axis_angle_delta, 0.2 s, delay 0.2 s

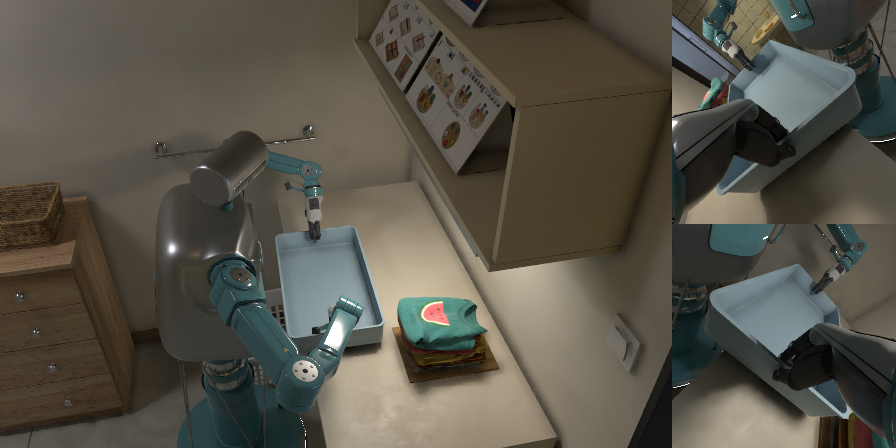R 340 -180 75, 0 0 -100, 4 100 0, 0, tips 15 43 123, 21 54 125, 3 55 125. L 357 300 73, 0 -1 -100, 4 100 -1, 0, tips 16 -43 123, 21 -54 125, 4 -55 125. Base. Camera 132 -1375 1378, 14 79 -60, 98 -20 -3

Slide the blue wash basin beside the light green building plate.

right position: 0.4 4.3 0.0; rotation: -0.04 0.11 0.99 0.5; thumb: 0.4 3.2 -1.8; index: -0.2 -2.4 -1.3; middle: 0.2 -1.3 -0.7
left position: 0.2 4.3 0.1; rotation: 0.57 -0.46 0.68 0.7; gripper: 0.1; thumb: 0.5 -3.2 -1.8; index: -0.2 2.5 -1.4; middle: 0.1 1.3 -0.7
base: 0.0 0.0 0.0
